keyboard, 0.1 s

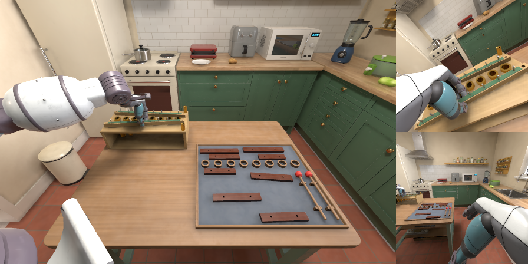R 585 219 -250, -47 83 30, 33 -15 93, 119, tips 21 -13 152, 30 130 154, 6 130 155. L -265 425 631, 0 100 4, 11 4 -99, 11, tips 21 -43 153, 34 -74 154, 9 -75 154. Base. Head 40 38. Camera 1371, 0 61 79, 100 0 0

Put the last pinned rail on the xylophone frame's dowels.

L> f2 x11
